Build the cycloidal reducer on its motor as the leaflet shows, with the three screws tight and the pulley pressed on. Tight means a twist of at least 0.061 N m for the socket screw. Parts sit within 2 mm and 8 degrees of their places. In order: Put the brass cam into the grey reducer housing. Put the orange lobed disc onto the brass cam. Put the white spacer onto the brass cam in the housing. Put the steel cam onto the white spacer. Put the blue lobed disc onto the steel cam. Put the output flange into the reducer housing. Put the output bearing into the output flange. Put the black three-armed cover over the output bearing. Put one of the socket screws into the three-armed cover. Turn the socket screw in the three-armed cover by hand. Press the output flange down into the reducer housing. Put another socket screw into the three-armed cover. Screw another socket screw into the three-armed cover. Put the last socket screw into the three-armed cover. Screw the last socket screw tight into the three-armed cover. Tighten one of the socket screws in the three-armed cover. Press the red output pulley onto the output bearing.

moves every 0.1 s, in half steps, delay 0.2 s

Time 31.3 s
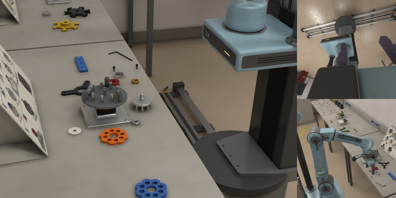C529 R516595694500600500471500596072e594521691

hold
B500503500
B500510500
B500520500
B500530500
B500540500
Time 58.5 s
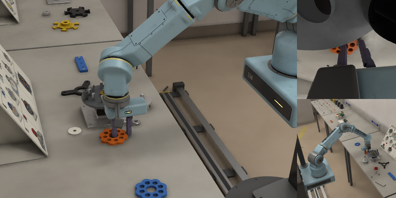C529 R484683526500600500595500532026e549584543

R500500500500500500493
R500500500500500500504
hold
hold
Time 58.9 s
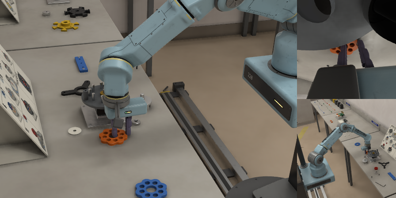C529 R484683526500600500595500532025e549584543

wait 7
R500490500
R500476500
R500456502
R500442502
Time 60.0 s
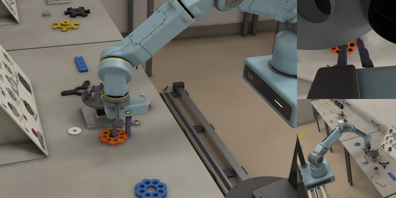C529 R484682526500600500595500532025e549584543

R500436504
R500436504
R500436504
R498436508
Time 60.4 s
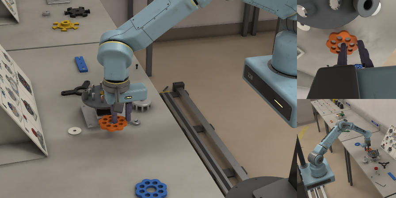C529 R484670526500600500595500532025e552577544

R490446531500504500500
R483458555500506500500
R478478569
R477494573
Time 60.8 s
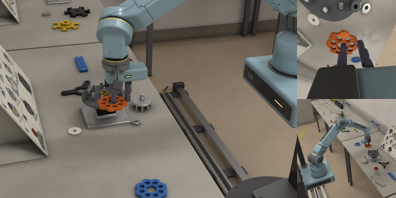C529 R483657529500600500595500531025e554570548

R477502575
R480504569
R487510545
R493514522
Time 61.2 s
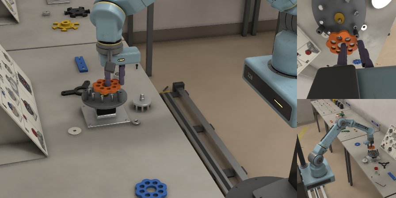C529 R478655547500600500596500529025e550566558

R497516510
R497516512
R497516512
R498516508
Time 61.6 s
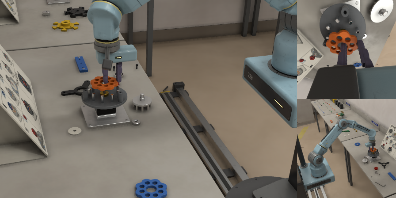C529 R477657552500600500596500529025e548567559

R498510504
hold
R500500500
hold
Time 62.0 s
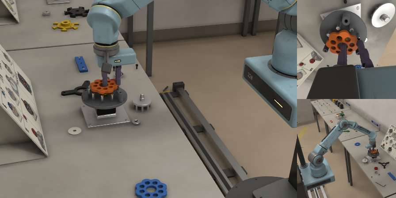C529 R476660554500600500596500529025e547568559

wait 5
R502500500
R502500502
R502502502
hold
hold
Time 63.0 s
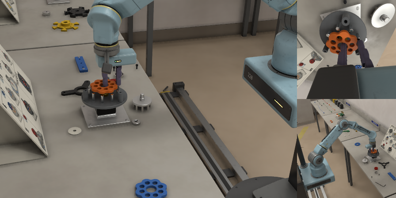C529 R476660554500600500596500529025e547568560

R500502500
hold
hold
hold
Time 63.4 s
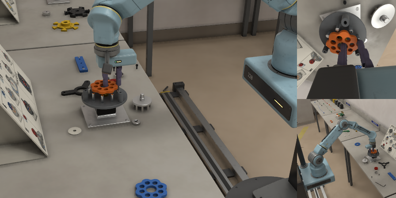C529 R477661554500600500596500529025e547568559

hold
hold
hold
hold
hold
R500500498
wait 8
R500502500
hold
hold
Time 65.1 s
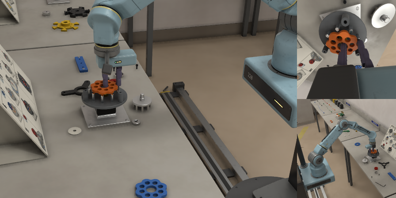C529 R477661554500600500596500529025e547568559

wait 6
R500500502500500500509
hold
hold
hold
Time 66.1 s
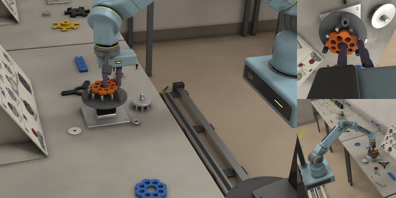C529 R477661554500600500596500529025e547568559

R500500500500500500514
R500500500500500500504
hold
hold
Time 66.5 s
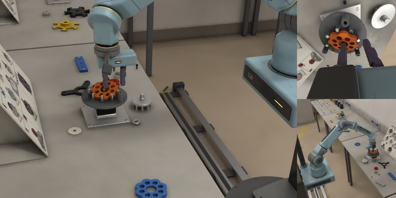C529 R477661554500600500596500529040e547568559

hold
hold
hold
hold
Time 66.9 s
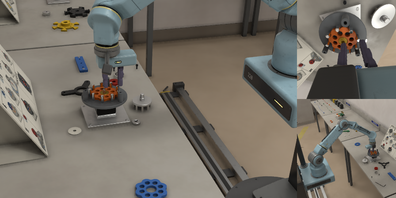C529 R477661554500600500596500529030e547568559

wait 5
R500478500500500500512
R500460500
R502468500
hold
hold
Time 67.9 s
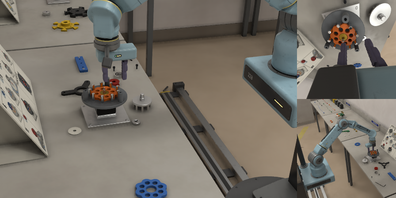C529 R477656554500600499596501529042e548566560

hold
hold
hold
R491498487500486500500
R484496475500472500500
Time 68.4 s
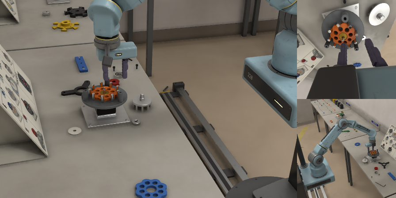C529 R477656554500600500596500529042e548566560

R482498471500466500500
R484498473500466500500
R484496475500466500500
R484496475500466500500
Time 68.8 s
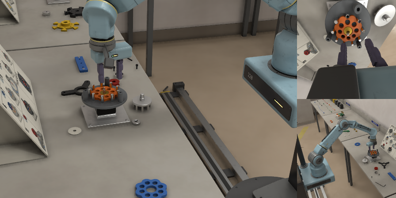C529 R473655549500600500586500551042e546569560

R486496473500466500500
R484498473500466500500
R484498473500466500500
R482498473500468500500
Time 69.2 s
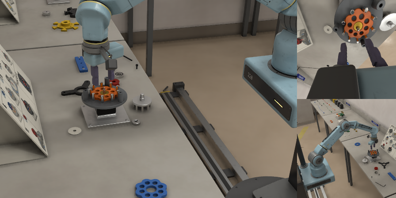C529 R470654543500600500570500572042e543573560

R482496471500466502500
R484498473500466502500
R487500477500468500500
R487504481500468500500
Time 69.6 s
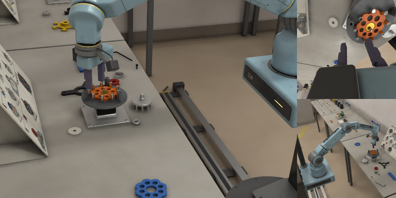C529 R466653537500600500549500587042e540578560

R487506485500468500500
R487506485500468500500
R487508485500468500500
R487508483498468500500
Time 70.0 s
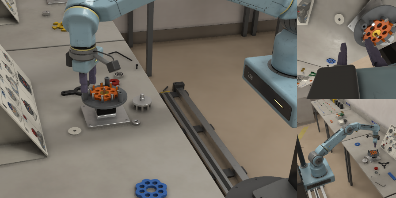C529 R463654534500600500529500596042e538582560

R487508485500468500500
R487506485500468500500
R487506485500468500500
R487506487500468500500
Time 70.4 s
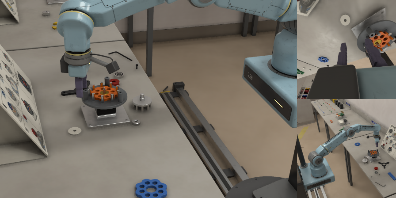C529 R460656530500600500501500600042e534590560

R489506485500468500500
R489512485500470500500
R495538490500478500500
R498568494
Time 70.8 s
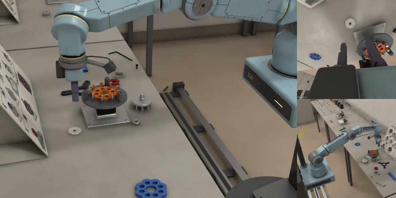C529 R458657527500600500480500598042e532597560

R498578496498496500500
R496576500498496500500
R496556502
R498538500
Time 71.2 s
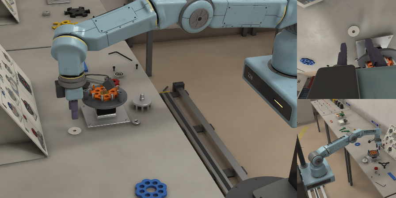C529 R457671526501600500472501596042e530606559

R500528500500500502500
R500526500
R500516500
R500506500
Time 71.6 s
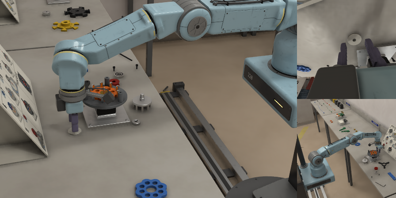C529 R457680526500600500471500596042e529611559

hold
hold
hold
hold
hold
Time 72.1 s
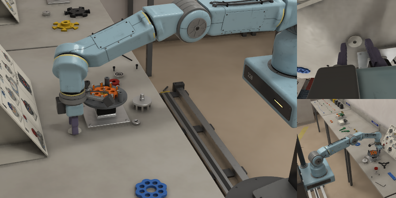C529 R457681526500600500471500596042e529612559

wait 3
R502504502
R504508504
R502508502
R500506500
R500506500
R502506500
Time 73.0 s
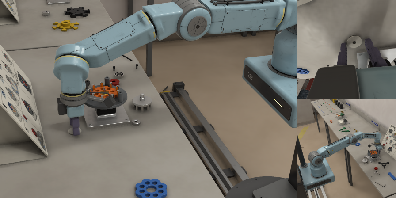C529 R457682527500600500471500596042e529612559

hold
R500502500
hold
hold
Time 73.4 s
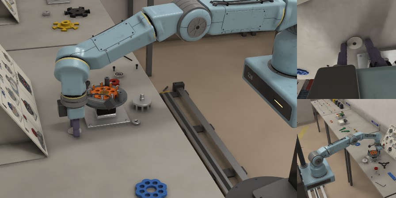C529 R457684527500600500471500596042e529612559

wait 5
R500500500500500500490
hold
hold
R500500500500500500494
hold
hold
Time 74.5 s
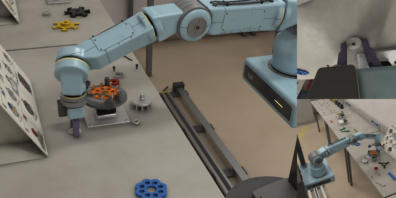C529 R457684527500600500471500596035e529612559

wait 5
R500488500
R500474500
R502454502
R502442502
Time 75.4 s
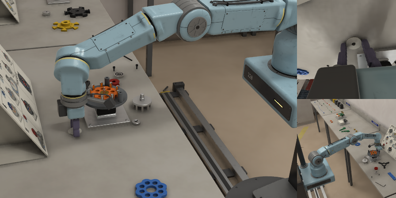C529 R457683527500600500471500596035e529611559

R502436504
R502440504
R502438504
R504438504
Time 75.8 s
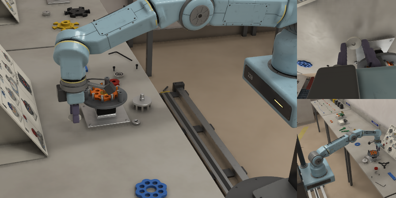C529 R458670527500600500471500596035e531601560

R515446517
R528456534
R539470549
R545490557
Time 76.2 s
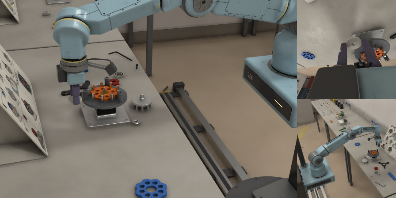C529 R460657530500600500471500596035e535587562

R548498561
R550498563
R539502549
R522512525
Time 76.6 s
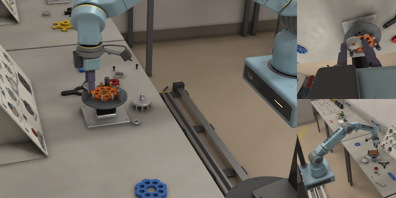C529 R469655541500600499471501596035e540573567

R509516509
R506516504e501504492
R506516506
R506518504
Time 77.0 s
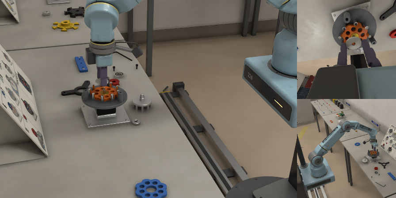C529 R475657548500600499471500596035e543567570

R504512504
R502504502
hold
hold
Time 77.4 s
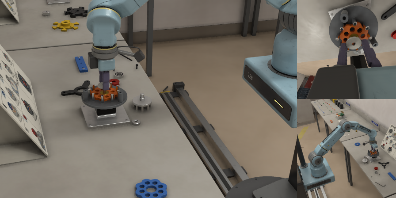C529 R476660549500600500471500596035e543567569

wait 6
R500504500
R500506500
R500510500
R500510500
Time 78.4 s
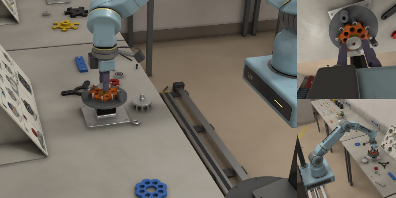C529 R476660549500600500471500596035e543567569

R500510500
R500508500
R500506500
R500506500
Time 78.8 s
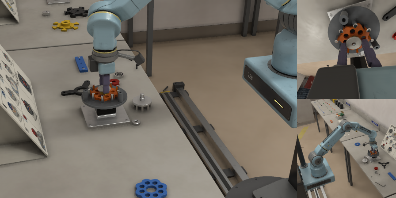C529 R476663549500600500471500596035e542568569

R500506500
R500504500
R500504500
R500506500
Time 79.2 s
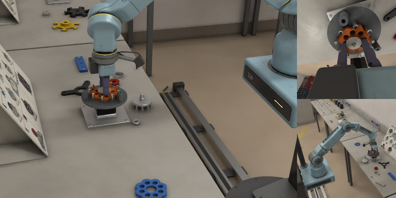C529 R476664549500600500471500596035e542569569

R500506500
R500506500
hold
hold
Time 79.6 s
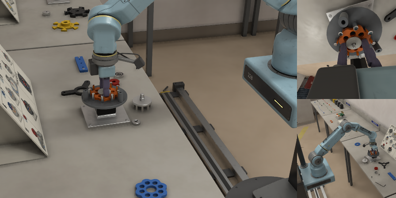C529 R476665549500600500471500596035e541569569

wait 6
R500500500500500500515
R500500500500500500504
hold
R500500498
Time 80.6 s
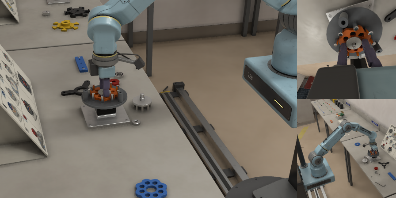C529 R476665549500600500471500596041e541569569

R500496498
R500488500
R502472500
R500454500
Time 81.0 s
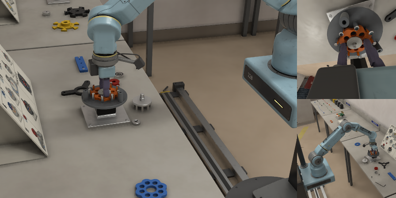C529 R476665549500600500471500596039e541569569

R500454498
R500474500
hold
hold
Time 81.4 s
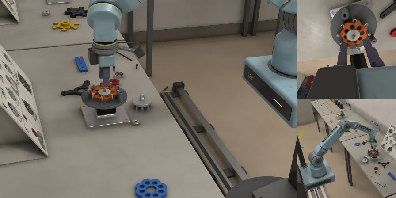C529 R476656548500600500471500596039e544565570

R527498486500502500492
R556496471500506500500
R568494464500506500500
R566498468500506500500
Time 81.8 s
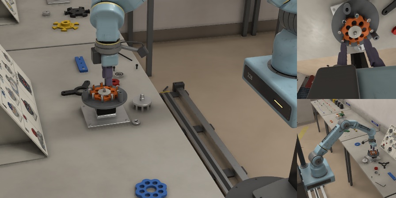C529 R482655545500600500473500596029e548561568

R570512474500506500500
R569532480500506498500
R541552491
R508564499
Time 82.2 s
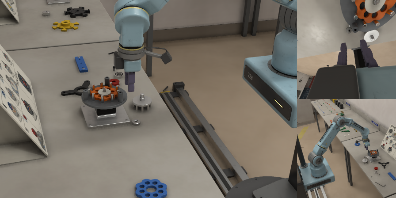C529 R497659540500600499478501597031e555556564

R496572502
R496568502
R496550500
R498534500
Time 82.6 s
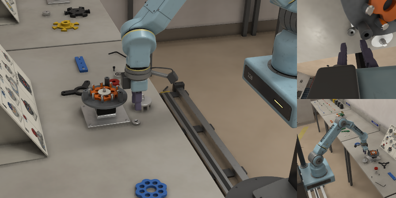C529 R498671539501600500478501598031e551561562

R502526500
R502524502
R500514500
R500504500
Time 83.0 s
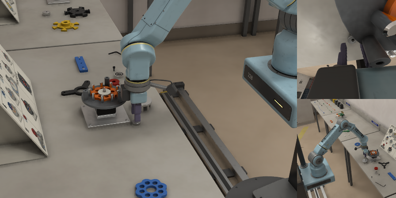C529 R498680540501600500478501598031e547567560

hold
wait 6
R500502500
R500506502
R500510502
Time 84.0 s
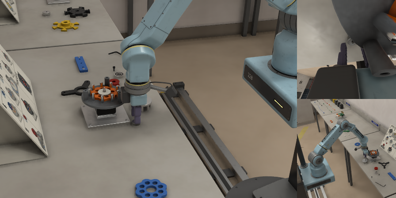C529 R498680540500600500478501598031e547568560

R500508502
R500506500
R500506500
R500506500
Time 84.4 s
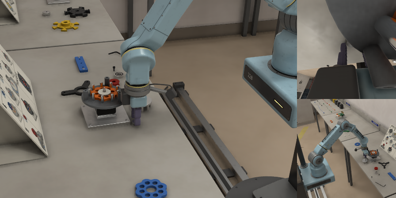C529 R497682540500600500478501598031e546569560

hold
hold
R500500500500500500489
hold
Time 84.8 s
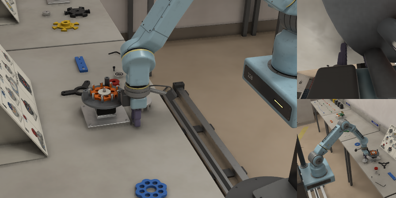C529 R498683540500600499478501598031e546569560

hold
R500500500500500500494
hold
hold
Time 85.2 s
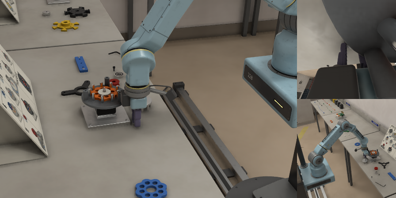C529 R498683540500600499478501598023e546569560

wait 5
R500488500
R500474500
R500456500
R502444500
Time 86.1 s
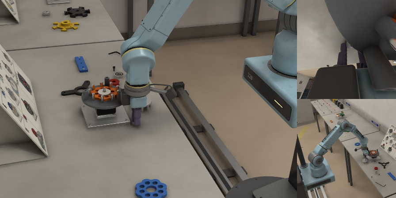C529 R498680540500600499478501598022e547567560

R504438498
R504438496
R502440496
R500442500
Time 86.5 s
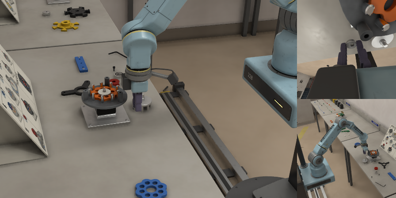C529 R498667540500600499478501598022e552559562

R481444509500496500500
R459450519500492500500
R442472526500490500500
R436494530500492500500
